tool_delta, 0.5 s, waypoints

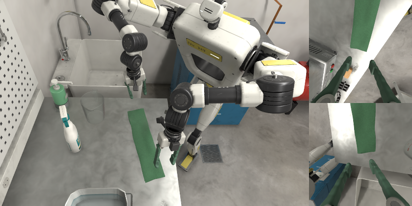R -24 831 829, 14 98 14, -94 17 -30, 59. L 109 832 434, -8 98 -21, 94 14 30, 59. Camera 969, 6 73 68, 100 -8 0

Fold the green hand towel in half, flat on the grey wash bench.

done
